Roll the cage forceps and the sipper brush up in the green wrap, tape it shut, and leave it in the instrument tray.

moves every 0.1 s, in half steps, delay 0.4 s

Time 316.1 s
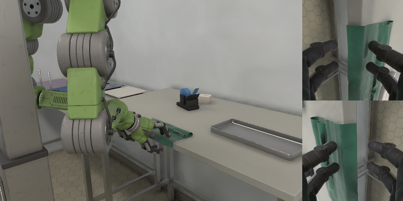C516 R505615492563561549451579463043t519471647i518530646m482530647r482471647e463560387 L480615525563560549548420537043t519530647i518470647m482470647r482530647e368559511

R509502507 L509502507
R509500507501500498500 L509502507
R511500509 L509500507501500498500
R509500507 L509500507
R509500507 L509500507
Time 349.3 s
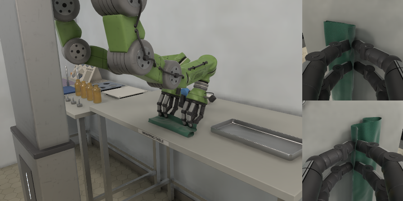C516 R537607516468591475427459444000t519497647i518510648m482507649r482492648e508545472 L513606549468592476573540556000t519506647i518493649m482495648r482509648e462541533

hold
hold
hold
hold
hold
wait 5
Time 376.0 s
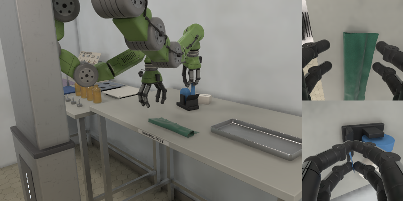C516 R546578581498597525461476589000t519495647i518505648m482508648r482494648e512532498 L499591549501600500579500562065t518541647i518459647m482459647r482541647e431550519

hold
hold
hold
hold
hold
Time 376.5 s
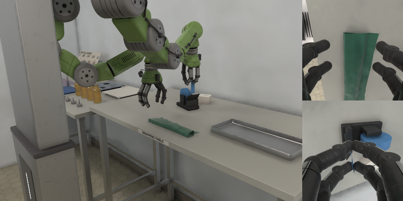C516 R546575581500597526460476589000t519495647i518505648m482508648r482494648e511533498 L499591549501600500579500562065t518541647i518459647m482459647r482541647e431550519

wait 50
R498492496e502506504
R496484492500502500500
R497482490
R497482490
R498488486497500500500
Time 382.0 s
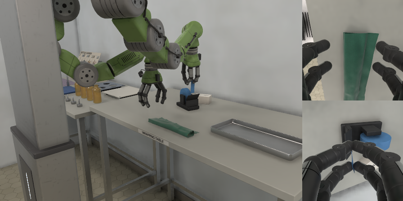C516 R546575581500597526460476589000t519495647i518505648m482508648r482494648e511533498 L499591549501600500579500562065t518541647i518459647m482459647r482541647e431550519

R498490486
R498496483498498499500
R498500483498496499500
R498502480497492498500
R499502476497488498500
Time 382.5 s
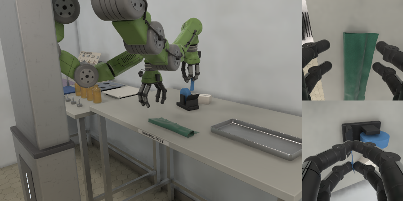C516 R546571579500597525461477589000t519495647i518505648m482508648r482494648e512534498 L499591549501600500579500562065t518541647i518459647m482459647r482541647e431551519

R497504472495484496500
R498502470495482496500
R498506468495478496500
R498504468495476496500
R498504468494472495500
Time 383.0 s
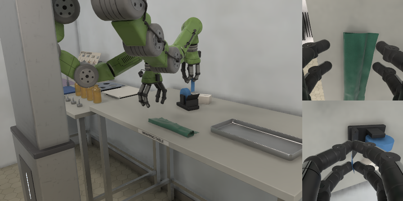C516 R545572575500597523456479587000t519495647i518505648m482508648r482494648e511537496 L499591549501600500579500562065t518541647i518459647m482459647r482541647e431551519

R498504468494470495500
R496506466494468495500m500475487
R497510465492468497500
R496508466492468497500
R496508466494466498500
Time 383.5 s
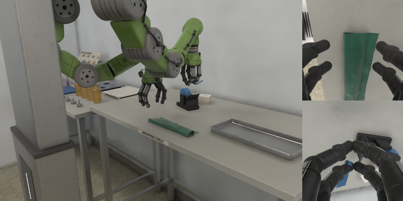C516 R545573567500598520439484578000t519495647i518505648m482508648r482494648e510540493 L499591549501600500579500562065t518541647i518459647m482459647r482541647e431551519

R496508466494466498500
R495508468494466498500
R494510469494468498500
R492506471493468499500
R493508474494470501500
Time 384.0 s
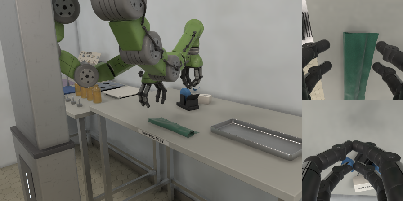C516 R544576558498599514417491555000t519495647i518505648m482508648r482494648e510543488 L499591549501600500579500562065t518541647i518459647m482459647r482541647e431551519

R491510475494470501500
R491510475494472501500
R489508476493474502500
R487508477495476503500
R489510479493474505500
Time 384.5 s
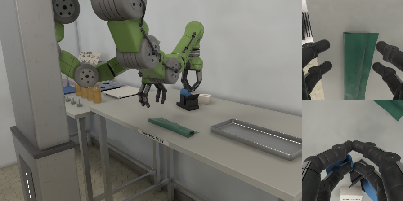C516 R543578552496600508406493533000t519495647i518505648m482507648r482494649e509544485 L499591549501600500579500562065t518541647i518459647m482459647r482541647e431551519

R490512480493474505500
R490512480495474506500
R490512480494474508500
R489512479494474508500
R489510479494476508500
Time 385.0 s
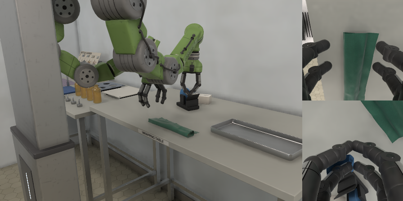C516 R541581545492600501401492507000t519495647i518505648m482508648r482494648e507543482 L499591549501600500579500562065t518541647i518459647m482459647r482541647e431551519

R489512479495476509500
R490512480494474511500
R490514480494474511500
R489514481494476513500
R488516483494476513500
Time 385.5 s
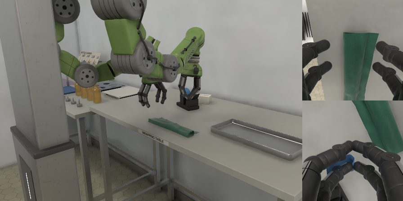C516 R538584540486599494402485486000t519495647i518505648m482508648r482494648e507540481 L499591549501600500579500562065t518541647i518459647m482459647r482541647e431551519

R488514483494476513500
R486514482496474515500
R485514483496476515500
R485516483496476515500
R487516484498476516500
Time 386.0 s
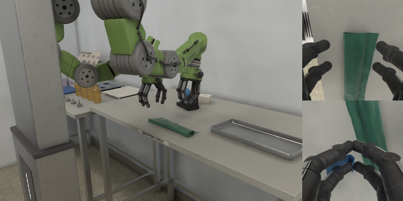C516 R536588536478597486409475467000t519495647i518505648m482508648r482494648e508537481 L499591549501600500579500562065t518541647i518459647m482459647r482541647e431551520

R487514487498478516500
R492508491497486510500
R497502495499494504500
hold
hold
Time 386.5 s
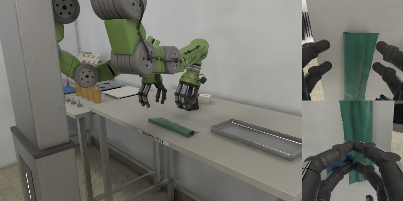C516 R532592532468592476424461448000t519495647i518505648m482508648r482494648e509533483 L499591549501600500579500562065t518541647i518459647m482459647r482541647e431551519

hold
hold
hold
hold
hold
hold
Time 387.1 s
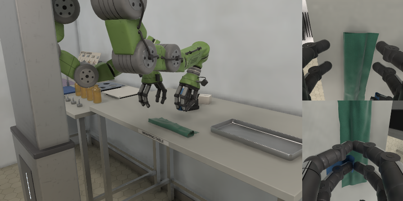C516 R531593531467591474428458445000t519495647i518505648m482508648r482494648e510533483 L499591549501600500579500562065t518541647i518459647m482459647r482541647e431551519

R497498498
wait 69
R501504498501500498500
R504510501
R505514504502500497500
R506516505504500495500e502508504
R508520503504500495500
R509522505504500495500
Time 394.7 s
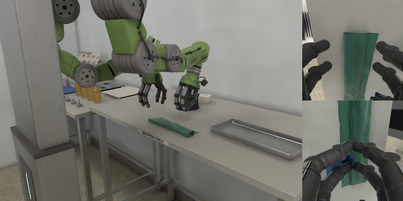C516 R531593531467591474428458445000t519495647i518505648m482508648r482494648e510533483 L499591549501600500579500562065t518541647i518459647m482459647r482541647e431551519

R509524505504500495500
R508522506504500495500e503510502
R508522506504500495500
R506520505504500495500
R505516504
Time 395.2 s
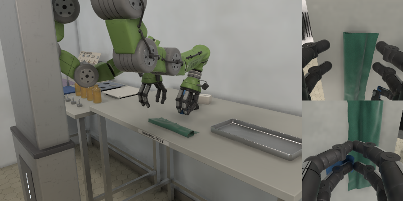C516 R533599533470592476426461444000t519495647i518505648m482508648r482494648e510536484 L499591549501600500579500562065t518541647i518459647m482459647r482541647e431550519

R503512502504500498500
R503506500
R501502498501500498500
hold
hold
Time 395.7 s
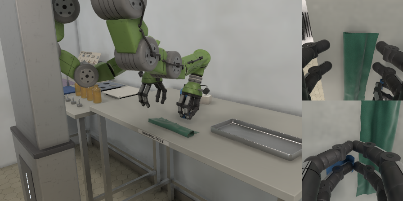C516 R536604535473594478425465443000t519495647i518505648m482508648r482494648e510539484 L499591549501600500579500562065t518541647i518459647m482459647r482541647e431550519

hold
hold
hold
hold
hold
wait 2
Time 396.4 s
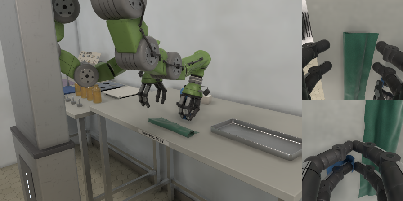C516 R536605535473594479425466443000t519495647i518505648m482508648r482494648e511540484 L499591549501600500579500562065t518541647i518459647m482459647r482541647e431550519

hold
hold
hold
hold
hold
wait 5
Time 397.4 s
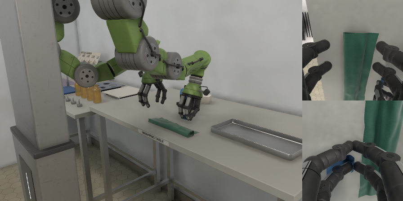C516 R536605535473594479425466443000t519495647i518505648m482508648r482494648e511540484 L499591549501600500579500562065t518541647i518459647m482459647r482541647e431550519

hold
hold
hold
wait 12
Rm500484492
Rm500503500
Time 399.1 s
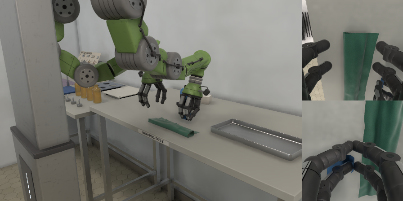C516 R536605535473594479425466443000t519495647i518505648m482508648r482494648e511540484 L499591549501600500579500562065t518541647i518459647m482459647r482541647e431550519

Rm500503500
Rm500503500
Rm500503499
Rm500502499
hold
Rm500496499
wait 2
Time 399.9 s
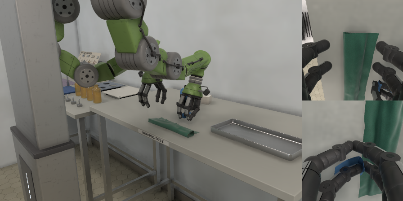C516 R536605535473594479425466443000t519495647i518505648m482522650r482510641e511540484 L499591549501600500579500562065t518541647i518459647m482459647r482541647e431550519

R498490496504502495500t500494500i500505499m500483496r500471509 Lt500494500i500506500m500506500r500494500
R497482495505506491500t500489500i500511499m500487495r500460509 L500498500503500500500t500489500i500511500m500511500r500489500
R495478493503510490500t500488500i500512499m500489495r500456507 Lt500488500i500512500m500512500r500488500
R494476495503510490500t500492500i500509500m500501498r500469501 L498500499t500488500i500512500m500512500r500488500
R497478495505510491500m500505501r500482499 Lt500488500i500512500m500512500r500487500
R497482495505512491500m500506501r500493499 Lt500492500r500491500
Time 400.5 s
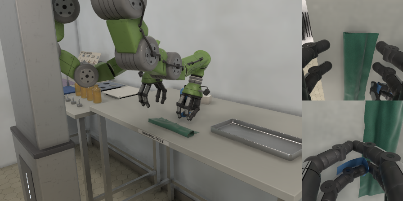C516 R536605535474595480424467443000t519494647i518506647m482522650r482510640e510540483 L499591549501600500579500562063t518540647i518460647m482460647r482540647e431550519

R495484493502514491500m500504501r500501500 L497500500502502501500t500495499i500508498m500507498r500492498
R495488493501514493500r500507501 Lt500498500i500502500m500502500r500498500
R496492492501516493500r500510501 L497500500i500502499m500502499r500497499
R496494492501518493500r500512500 L499500502t500493498i500510497m500510497r500490497
R495496491501520493500r500511500 Lt500498500i500501500m500501500r500499500
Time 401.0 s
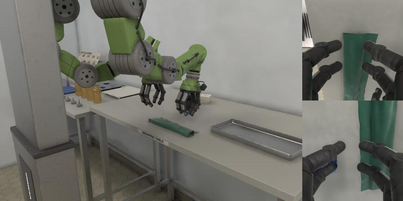C516 R536600534481597486417477450018t519483647i518517647m482515646r482464646e506542478 L499591549501600501579499562027t518521647i518478647m482478647r482522647e431551519

R496494489501522493500r500510499 L500502500t500498499i500502500m500502500r500498500
R497496488501524493500r500508499 L500502500502500501500t500494498i500507498m500507498r500493498
R499496489501524493500r500506499 Lt500502501i500498501m500499501r500502501
R500496487501526493500r500504499 Lm500497502
R498496486499528494500 L499500502
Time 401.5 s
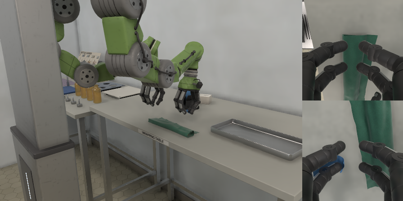C516 R535598533486598489409483463018t519483647i518517647m482517646r482476647e503545475 L499591550500600501579499561013t518515645i518486645m482486644r482513645e431551519

R498496486499530494500 L499502502
R498498486499530494500 L497502500
R500498484501532493500r500500501 L497502500
R500498484501534493500r500499501 L497500500502500501500
R500498484499534494500 L499500502
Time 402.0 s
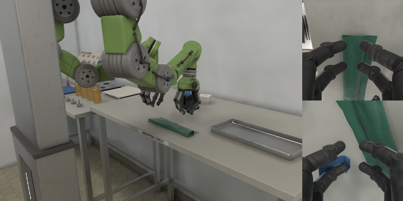C516 R535597530490599492402489484018t519483647i518517647m482517646r482485646e501548471 L499592550499600502579499561017t518517647i518483646m482484646r482516646e431551520

R501496486499534494500r500499500 L497502500
R500496484499536494500r500499500
R498498483499536494500r500498500 L498502499
R499498482499536494500 L500500500503500500500
R499498482499536494500 L500502500
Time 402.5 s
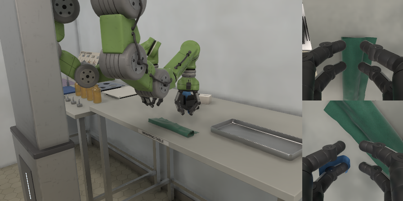C516 R535596526494600495401495516018t519483647i518517647m482517646r482485647e498552466 L499592551499600503579499561018t518517647i518483646m482483647r482517646e432551520

R501498483499536494500
R501498483501536496500 L499502502
R500498484501536496500 L499502502
R500498484500536497500 L499504502
R500498484500534497500 L499502502
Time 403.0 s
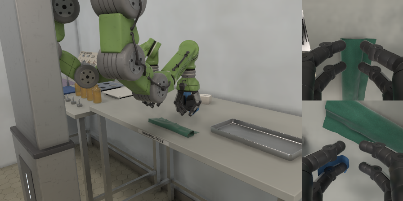C516 R535596522498600496412500547018t519483647i518517647m482517646r482483647e496554463 L499593551499600504579499561018t518517647i518483646m482483647r482517646e431551520

R500498484500534497500 L499502502502500501500
R498498486500534497500 L499502502
R498500486500534497500
R501500486500532497500 L498502499
R500500487500532497500 L498504499
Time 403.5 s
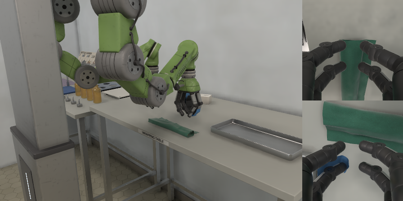C516 R536596519500600496428502570018t519483647i518517647m482517646r482483647e495556460 L499594552499600504579499561018t518517647i518483646m482483647r482517646e432552520

R500500487500532497500 L499504502
R500500487500532497500 L499504502
R500500487500532497500 L497504500502500501500
R500502487500532497500 L498504499
R500502487500532497500r500500499 L498504499
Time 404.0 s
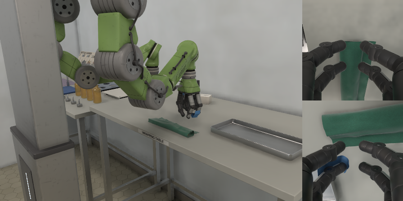C516 R536596516501600496452504588018t519483647i518517647m482517646r482483647e494558458 L499595552498600504579499561018t518517647i518483646m482483647r482517646e432552520

R500502487500530497500 L498504499
R500502487500530497500 L497504500
R501502486498532496500 L499504502
R501504486498532496500 L499504502
R500504487500532497500r500500501 L499504502502500501500
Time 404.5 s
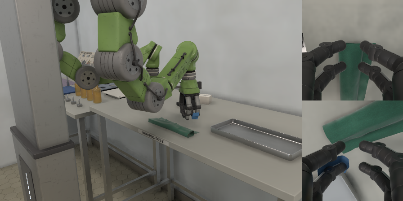C516 R536596513503600496479505598018t519483647i518517647m482517646r482483647e493560456 L499596553497600505579499561018t518517647i518483646m482483647r482517646e432553520

R500504487501532496500 L499504502
R500504487501532496500 L500506500
R500506487501532496500 L500506500
R500506487500532497500 L500506500
R500506487498532496500 L498506499
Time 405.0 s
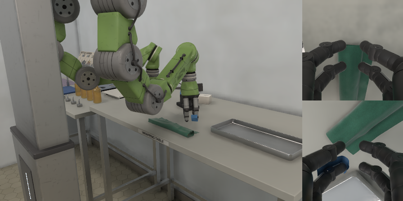C516 R537597510504600494507506600018t519483647i518517647m482517646r482483646e492561455 L499598553497600505579499561018t518517647i518483646m482483647r482517646e432553520

R500506487498532496500 L497506500
R499506489501532496500 L499506502
R500506487501532496500 L500506503
R500506487501532496500r500501500 L500506500502500501500
R500508487499532494500 L500506500
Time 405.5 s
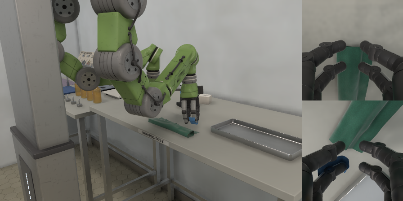C516 R537599507506600492538505592018t519483647i518517647m482517646r482483647e491563453 L499600553497600505579499561018t518517647i518483646m482483647r482517646e432554520

R500508487499532494500 L500506500
R501506488499532494500 L500506500
R501506488501532496500 L500506500
R501506488501530496500 L499506502
R499504492501520496500r500499500
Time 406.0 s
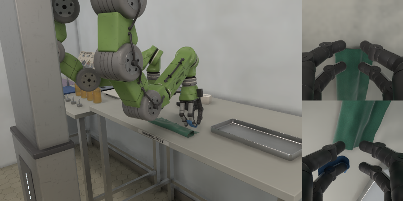C516 R537601504507599491561503579018t519483647i518517647m482517646r482483647e490564451 L499601554496600506579499561018t518517647i518483646m482483647r482517646e433555520

hold
hold
Rr500500499
hold
hold
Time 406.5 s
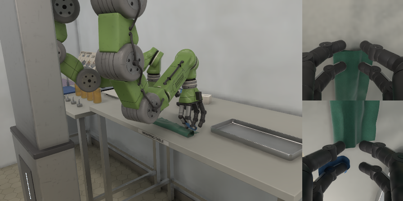C516 R538603501509599489579500561018t519483647i518517647m482517646r482483647e489566450 L500603555496600506579499561018t518517647i518483646m482483647r482517646e433555520

Re497472498
Re497472498
Rr500499501e497472498
Re497472498
Re497472498
Re497472498
Rr500501500
hold
R498500499t500498500i500502500m500502501r500499500 L498500499t500502500i500498500m500498500r500503500
R500504500r500498500 L498502499
R500506500m500502500 L500504500r500502500
R500508500r500498500 L501506498
R498508499 L501508498
R498510499 L498508499
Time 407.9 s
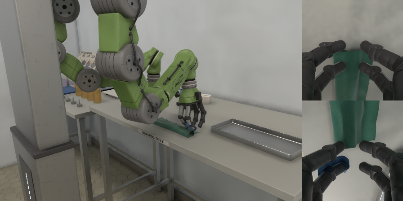C516 R538603501509599489579500561020t519482647i518518647m482518647r482482647e489566450 L499603555496600506579499561020t518518647i518482646m482482647r482518646e433555520

R500510500 L497510500
R501510498r500500499 L499510502
R501510498 L500510500
R500510500 L501510498
R501510498500500500500 L500510497
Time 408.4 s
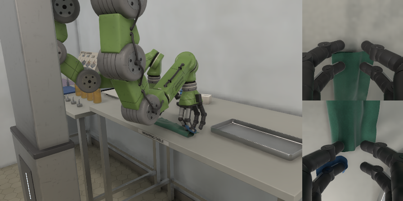C516 R538605502509599489579500561022t519481647i518519647m482519646r482480647e489567450 L500605555496600506579499561022t518519647i518481646m482481647r482519646e433556520

R500510497 L498508499
R498498499r500501500 L498496499
L500494500
Rr500501501
hold
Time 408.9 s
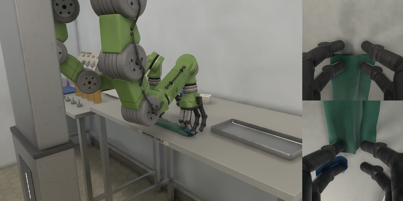C516 R539608502508599489579500561021t518482646i518519647m482519646r482480646e489568450 L500608555496600506579499561022t518519647i518481646m482481647r482519646e433557520

hold
hold
hold
R500498497
R501496496
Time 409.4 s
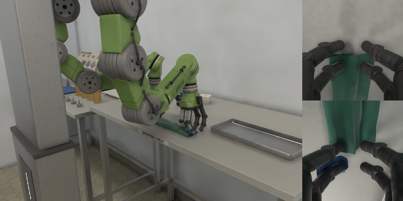C516 R539607502508599489579500561022t518481647i518519647m482519646r482481647e489568450 L500608555496600506579499561022t518519647i518481646m482481647r482519646e433557520

R502494494 L500498500
R503496492
R503498492
R502498494 L498500499
R502498497r500500499
